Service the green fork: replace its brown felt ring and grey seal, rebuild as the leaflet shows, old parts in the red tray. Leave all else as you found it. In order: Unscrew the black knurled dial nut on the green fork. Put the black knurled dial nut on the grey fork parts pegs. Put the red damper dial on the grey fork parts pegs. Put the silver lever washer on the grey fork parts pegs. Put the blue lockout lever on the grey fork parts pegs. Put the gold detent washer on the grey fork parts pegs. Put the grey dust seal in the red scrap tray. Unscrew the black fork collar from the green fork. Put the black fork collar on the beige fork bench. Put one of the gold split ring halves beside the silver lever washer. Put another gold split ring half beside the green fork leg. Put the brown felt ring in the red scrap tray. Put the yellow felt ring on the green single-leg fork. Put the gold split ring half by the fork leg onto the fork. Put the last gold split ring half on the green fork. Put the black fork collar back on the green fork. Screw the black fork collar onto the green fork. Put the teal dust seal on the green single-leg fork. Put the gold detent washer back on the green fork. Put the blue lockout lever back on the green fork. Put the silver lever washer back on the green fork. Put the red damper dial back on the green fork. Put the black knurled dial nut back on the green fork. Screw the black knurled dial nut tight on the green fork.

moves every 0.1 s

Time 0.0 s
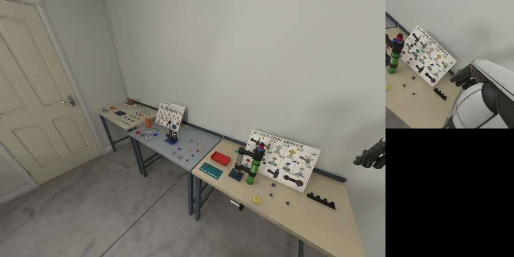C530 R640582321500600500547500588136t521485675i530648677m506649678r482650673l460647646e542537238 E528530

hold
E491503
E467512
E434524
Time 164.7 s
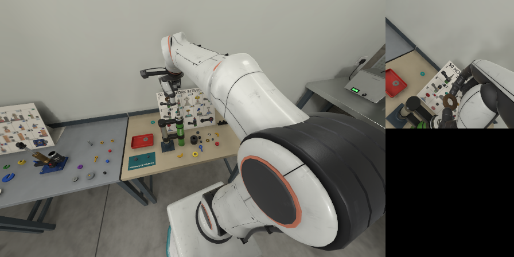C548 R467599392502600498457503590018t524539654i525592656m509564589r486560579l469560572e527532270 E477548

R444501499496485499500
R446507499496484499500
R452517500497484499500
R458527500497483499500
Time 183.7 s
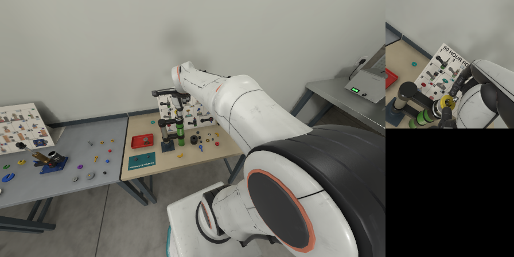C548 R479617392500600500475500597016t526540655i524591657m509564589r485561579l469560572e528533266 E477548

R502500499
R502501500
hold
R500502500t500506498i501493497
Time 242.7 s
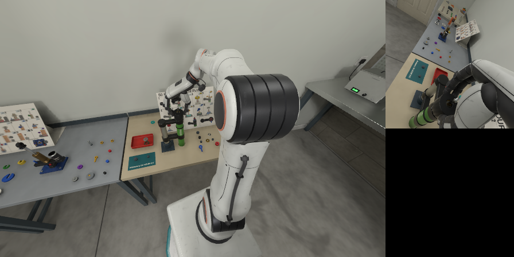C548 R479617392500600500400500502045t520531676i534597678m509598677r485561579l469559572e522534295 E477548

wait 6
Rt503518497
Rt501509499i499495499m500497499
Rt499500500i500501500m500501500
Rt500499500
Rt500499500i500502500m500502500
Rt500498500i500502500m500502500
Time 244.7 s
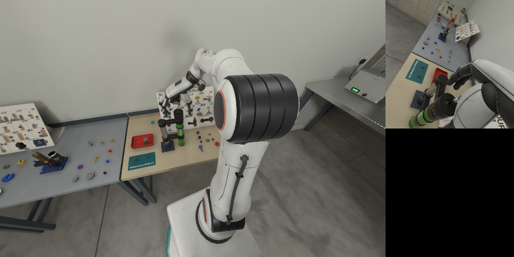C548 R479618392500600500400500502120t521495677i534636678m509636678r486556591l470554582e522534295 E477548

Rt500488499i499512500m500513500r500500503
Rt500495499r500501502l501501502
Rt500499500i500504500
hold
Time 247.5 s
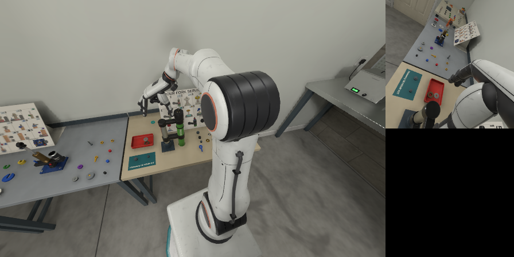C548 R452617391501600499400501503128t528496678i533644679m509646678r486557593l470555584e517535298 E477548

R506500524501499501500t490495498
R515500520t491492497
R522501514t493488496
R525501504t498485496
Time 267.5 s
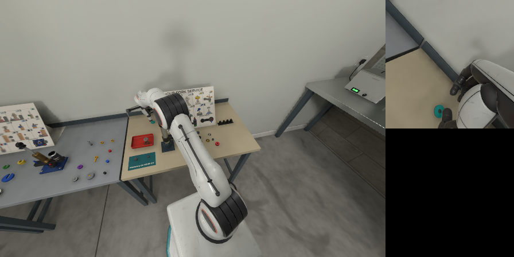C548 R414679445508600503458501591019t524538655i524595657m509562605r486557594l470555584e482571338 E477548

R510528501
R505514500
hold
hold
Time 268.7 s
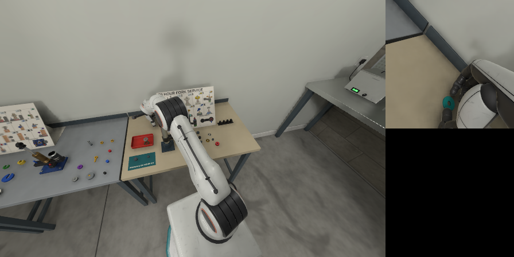C548 R416692446508600503458500591019t524538655i524595656m509562605r486557594l470555584e481576341 E477548

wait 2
Rt500501500i500497500
Rt500504500i500495500
hold
Rt500504500i501495500
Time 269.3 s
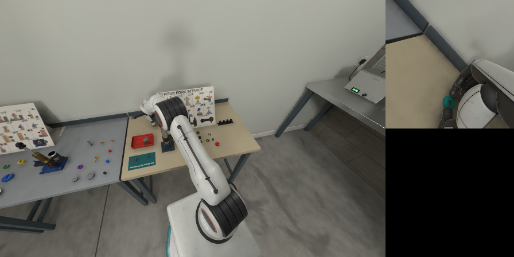C548 R416692446508600503458500591014t524541655i524591657m509561605r486557594l470555584e481576341 E477548

Ri501495500
Rt500498500i500499500
R500500499t500500498i500498498m500500499r500500499l500500499
Rt500502498i500497498m500500496r500500496l500500496
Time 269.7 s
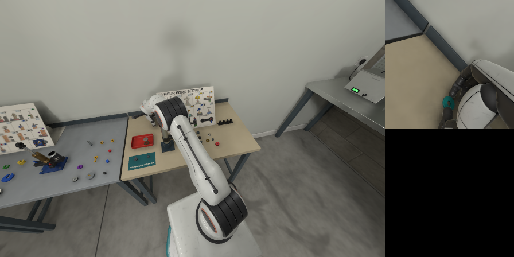C548 R416692446508600503458501591014t524541654i525589656m509561604r486557593l470555584e481576341 E477548

Rm500500495r500500496l501500496
Rt501504499i501496499m500500495r500500496l501501496
Rt501505499m500500495r500500496l501501496
Rm500500496r500500496
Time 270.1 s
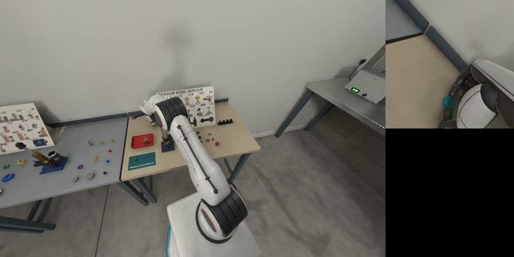C548 R416692446508600503458500591013t524541655i525589656m509562597r486557587l470556578e481576341 E477548

R501500499i500496499m500500496r500501496l500501497
Rm500500496r500501496l500501497
Rm500500496r499501496l500501497
Rm500501496r499501497l500501497
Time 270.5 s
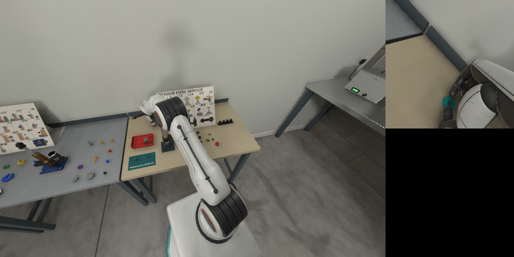C548 R416692446508600503458500591013t524541655i525589656m509562592r486558582l470558574e481576341 E477548

R501499500
Rm500502498r500502498l500501499
R501498500
R501497499
R501496499r499502499
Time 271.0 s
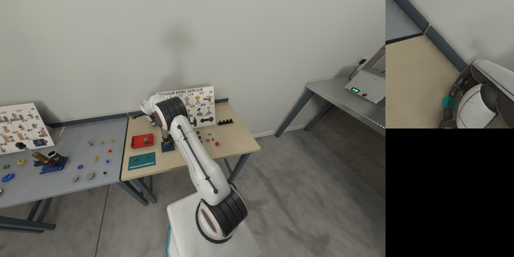C548 R416692446508600503458501591014t524541655i525589656m509564589r486560580l469559573e481576341 E477548

R501496500
R501497500
hold
hold
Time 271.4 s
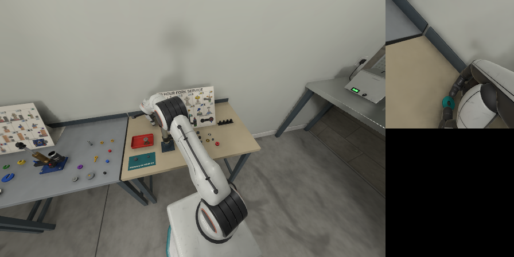C548 R416691446508600503458500591014t524541655i525589656m509564589r485561580l469559573e481576341 E477548

R500488499
R497475498
R492460497
R488452497
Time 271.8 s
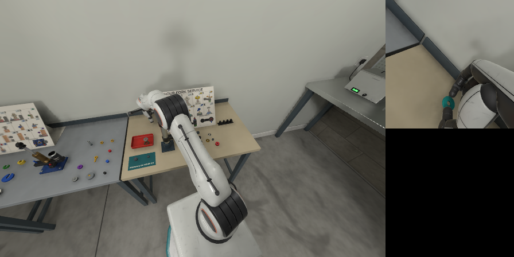C548 R414679445508600504458500591014t524541655i525589656m509564589r485561580l469559573e482572338 E477548

R490446497
R494446497
R497444499
R499444499
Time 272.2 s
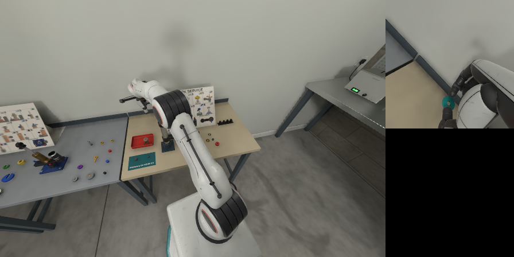C548 R411655445508600504458500591014t524541655i525589656m509564589r485561580l469559573e483565334 E477548

R500443499
R501444499
R503444499
R504446499499499501500
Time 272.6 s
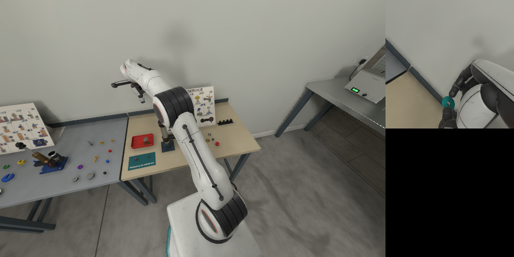C548 R411631444507600504458500591014t524541655i525589656m509564589r485561580l469559573e485561331 E477548

R507447497
R511451493
R516455489499500501500
R521460486
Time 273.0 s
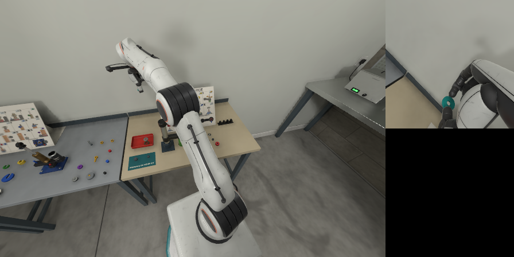C548 R416611441506600503457500591014t524541655i525589657m509564589r485561580l469559573e489556327 E477548

R526468482
R530472478499499501500
R535479474
R538485472
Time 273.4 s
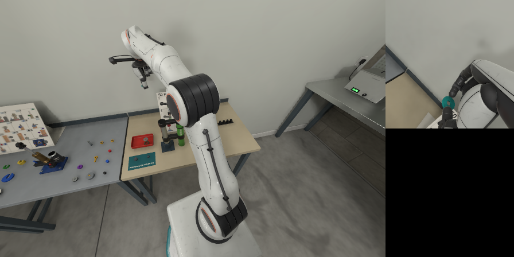C548 R429601431504600503457499590014t524541655i525589657m509564589r485561580l469559573e499545316 E477548

R541492469498500500500
R544496467498499501500
R545498466
R545499466498500500500
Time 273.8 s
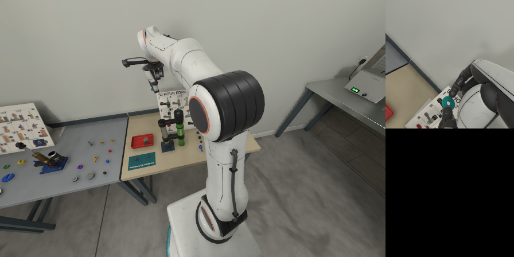C548 R447599417502600502456499590014t524541655i525589657m509564589r485561580l469559573e512535299 E477548

R544500466498500501500
R545500466
R545500466498499500500
R544502467
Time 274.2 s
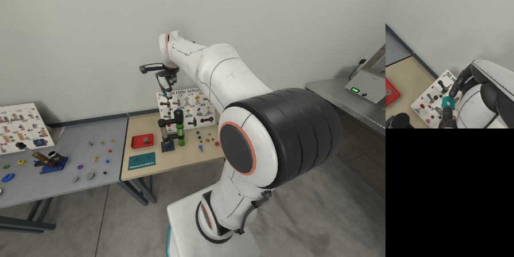C548 R466599403500600502455499589014t524541655i525589657m509564589r485561580l469559573e522532280 E477548

R542506468
R537509472498500500500
R525514481
R513516491
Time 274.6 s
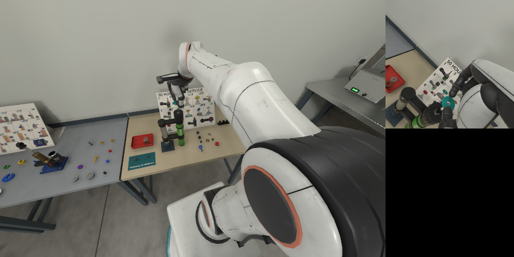C548 R479604392499600501455499589014t524541655i525589657m509564589r485561580l469559573e527533266 E477548

R505511498
hold
R500500500
hold
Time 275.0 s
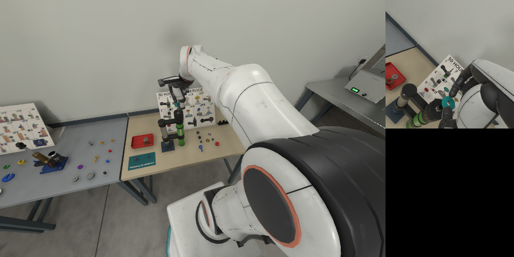C548 R479606392500600500455500589014t524541655i525589657m509564589r485561580l469559573e527533266 E477548

hold
hold
R502501500497500505500
R502503500496500509500
R502505501497500507500
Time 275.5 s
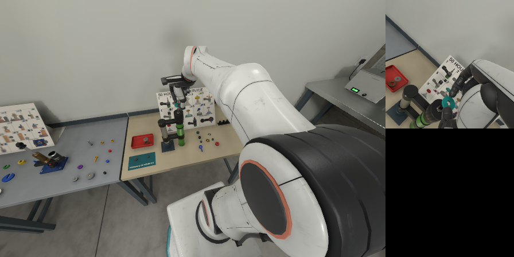C548 R479606392493600497455500589014t524541655i525589657m509564589r485561580l469559573e526533266 E477548

R501507500
R501507500
R501505499
R501503499
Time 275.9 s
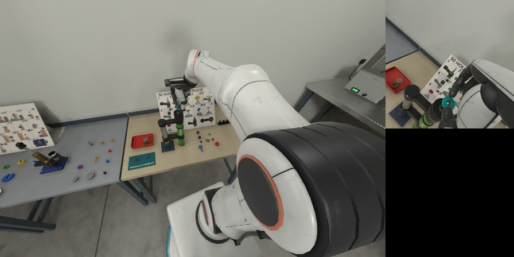C548 R479609392491599495455500589014t524541655i525589657m509564589r485561580l469559573e525533267 E477548

R500502500
R500502500
R500502500
R501502499
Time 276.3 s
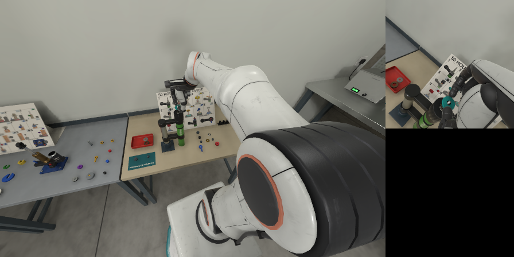C548 R479610392491599495455500589014t524541655i525589657m509564589r485561580l469559573e525533268 E477548

R501502499t499504499i501495498
hold
hold
R501497499
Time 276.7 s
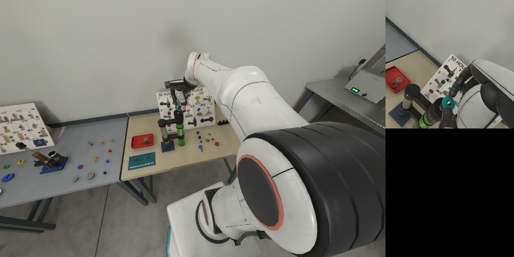C548 R479610392491599496455500589014t524541655i525589656m509564589r485561580l469559573e525533267 E477548

R501493499
R500493500
R500497500
hold
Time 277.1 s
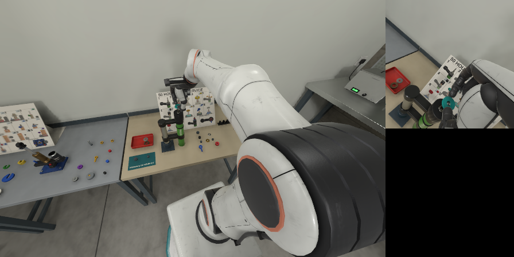C548 R479609392491599495455500589014t523541655i525588656m509564589r485561580l469559573e525533267 E477548

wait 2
R500501500
hold
R500501500
R500501500
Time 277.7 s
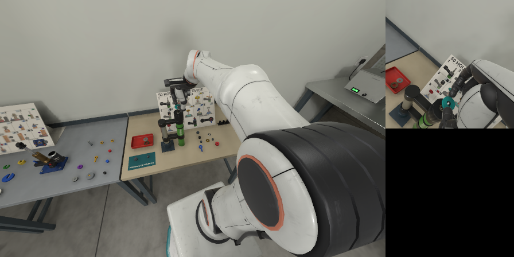C548 R479609392491599495455500589014t523541655i525588656m509564589r485561580l469559573e525533267 E477548

hold
R500501499
R501500498
R502500499
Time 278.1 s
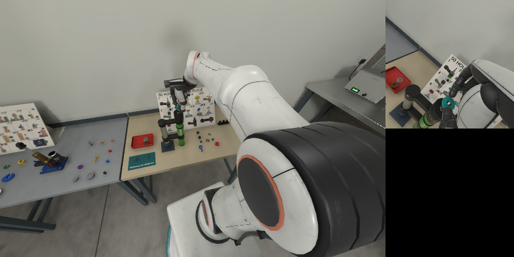C548 R479610392491599495455500589014t523541655i525588656m509564589r485561580l469559573e526533267 E477548

hold
R501500501
R500500501
hold
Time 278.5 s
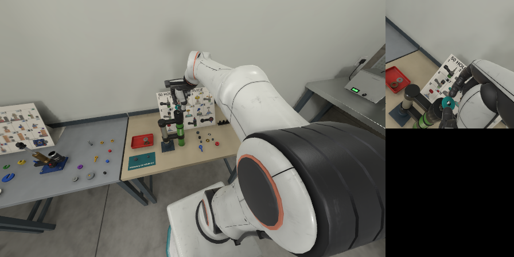C548 R479610392491599495455500589014t523541655i525588656m509564589r485561580l469559573e525533268 E477548

R499500499t501505498
hold
R501500498
R502500499
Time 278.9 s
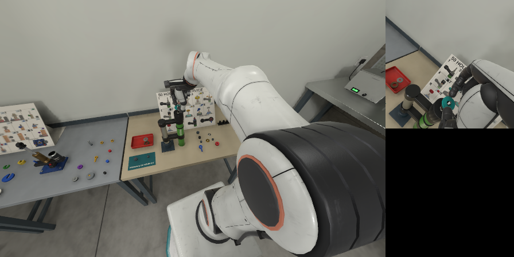C548 R479610392491600495455500589014t524541655i525588656m509564589r485561580l469559573e525533267 E477548

R502501500
hold
R500502500
hold
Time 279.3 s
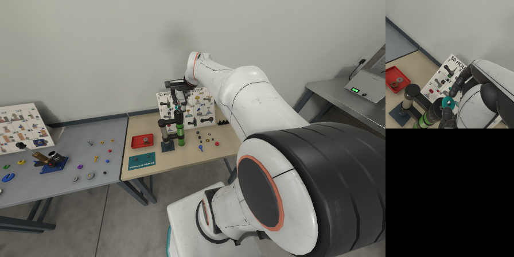C548 R479610392491599496455500589014t524541655i525588656m509564589r485561580l469559573e525533267 E477548

hold
R500497500
R500493500
R500494500
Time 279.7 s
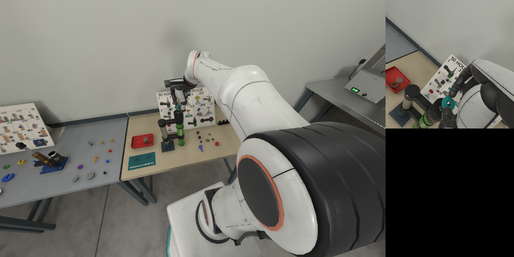C548 R479609392491599495455500589014t524541655i525588656m509564589r485561580l469559573e525533267 E477548

hold
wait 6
R500500500
R500501501
R501501500
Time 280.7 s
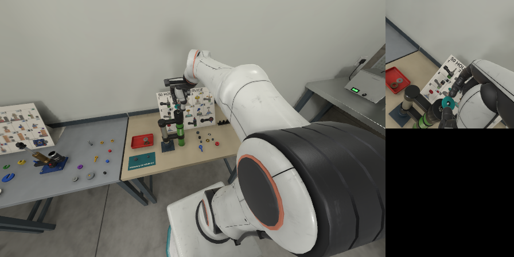C548 R479609392491599495455500589014t524541655i525588656m509564589r485561580l469559573e525533268 E477548

R501501500
R500501499
hold
R500501499
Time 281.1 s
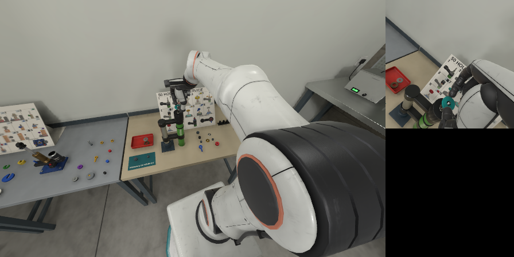C548 R479610392491599495455500589014t524541655i525588656m509564589r485561580l469559573e525533268 E477548

R502500499
R502500500
R501500501
hold
